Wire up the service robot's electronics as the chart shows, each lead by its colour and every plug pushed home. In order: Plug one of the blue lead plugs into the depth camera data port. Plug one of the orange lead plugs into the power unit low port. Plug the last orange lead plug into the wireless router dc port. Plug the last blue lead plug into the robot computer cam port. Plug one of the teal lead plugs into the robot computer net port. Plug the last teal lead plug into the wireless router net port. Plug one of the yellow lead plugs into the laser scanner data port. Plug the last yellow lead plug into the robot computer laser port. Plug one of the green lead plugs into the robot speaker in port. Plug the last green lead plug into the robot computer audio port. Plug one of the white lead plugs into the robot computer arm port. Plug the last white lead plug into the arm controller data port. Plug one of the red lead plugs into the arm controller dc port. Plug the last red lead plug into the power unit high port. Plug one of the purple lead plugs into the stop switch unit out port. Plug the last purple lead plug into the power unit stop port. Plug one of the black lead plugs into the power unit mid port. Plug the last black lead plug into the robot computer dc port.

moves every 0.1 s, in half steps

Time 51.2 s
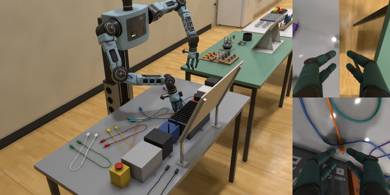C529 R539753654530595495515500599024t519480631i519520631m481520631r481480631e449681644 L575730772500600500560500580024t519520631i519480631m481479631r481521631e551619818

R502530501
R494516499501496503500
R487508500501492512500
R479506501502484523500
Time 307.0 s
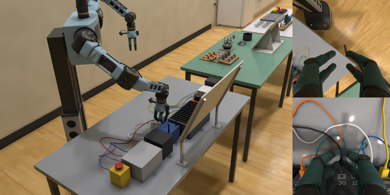C529 R508749620497600502560500580000t518491631i519506631m481511630r481489630e467652571 L464681760500600500494500600025t518520631i519479631m481480631r481521631e404579770

R510498494499508502500
R513498491501508503500
R515500487
R514500489
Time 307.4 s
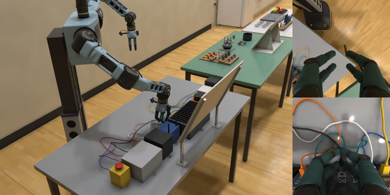C529 R510749619496600502563501578000t518491631i519506631m481511630r481489630e467652571 L464681760500600500494500600025t518520631i519479631m481480631r481521631e404579770

R512500488
R511498490
R510498489
hold
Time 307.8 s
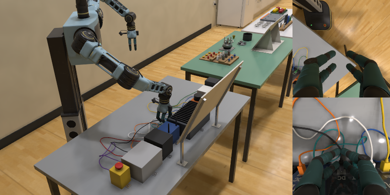C529 R512748618496600503563501577000t518491631i519506631m481511630r481489630e468652572 L464681760500600500494500600025t518520631i519479631m481480631r481521631e404579770

hold
hold
R504500491
R507500490
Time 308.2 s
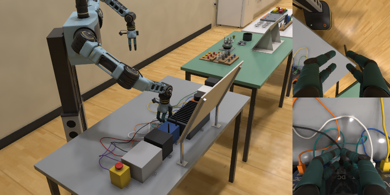C529 R512748618496600503563501578000t518491631i519506631m481511630r481489630e468652572 L464681760500600500494500600025t518520631i519479631m481480631r481521631e404579771

R511500487
R514500485499502497500
R515500483
hold
